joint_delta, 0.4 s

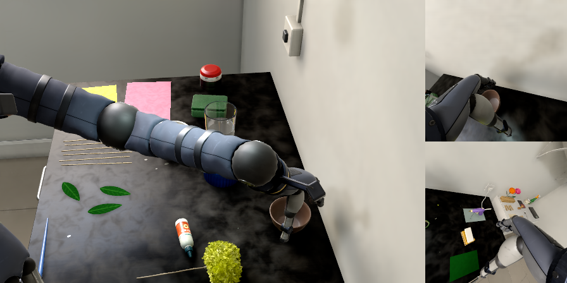R joints 107 9 -77 80 -111 96 -113, 583 34 1100, 0 0 -100, 100 0 0, 96, tips 15 -12 123, 21 106 124, 4 106 125, -13 107 122, -28 104 102. L joints 58 35 -27 56 6 -93 85, 665 532 841, 17 0 -98, -2 -100 0, 96, tips 15 12 123, 21 -106 124, 4 -106 125, -13 -107 122, -28 -104 102. Torso joints 596. Camera 920 -56 1569, -48 59 -65, 78 63 0

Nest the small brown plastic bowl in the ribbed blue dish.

L441550530562524500492500t500500500
